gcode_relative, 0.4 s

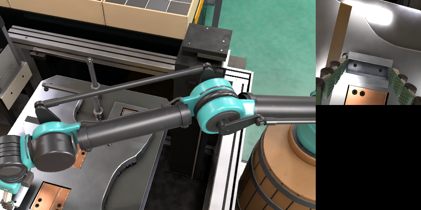R 1073 415 64, 27 0 -96, 1 -100 0, 81. Camera 582 677 990, 16 -58 -80, -96 -26 0

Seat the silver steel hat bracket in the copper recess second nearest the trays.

G91 G1 X-13.6 Y-16.6 Z24.2 A0.0 B0.0 C0.0 S70.7
